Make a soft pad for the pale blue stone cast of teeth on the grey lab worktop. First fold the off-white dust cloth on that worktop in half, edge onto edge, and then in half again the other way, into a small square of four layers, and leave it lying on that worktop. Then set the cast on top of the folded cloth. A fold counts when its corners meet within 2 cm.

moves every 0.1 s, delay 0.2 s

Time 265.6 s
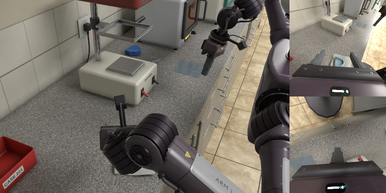C535 R558633480475597492445479419000e625566543 L489623391493549587600500507082e561619312

hold
hold
hold
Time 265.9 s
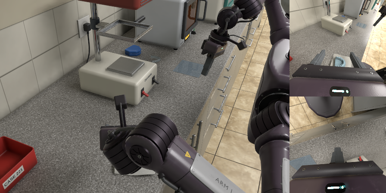C535 R558633480475597492445479419000e625566543 L489623391493549587600500507082e561619312

done
